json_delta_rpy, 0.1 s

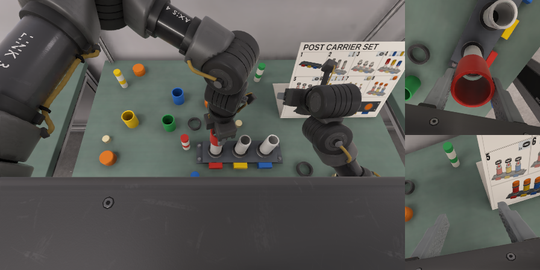R 474 -295 216, 63 -6 -78, -9 -100 0, 72. L 355 -50 186, -1 0 -100, -97 -26 1, 51. Base. Camera 110 0 713, 41 0 -91, 0 -100 0

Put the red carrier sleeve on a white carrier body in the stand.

{"left": {"position": {"x": 0.6, "y": 0.6, "z": -4.1}, "grip": 0.38}}
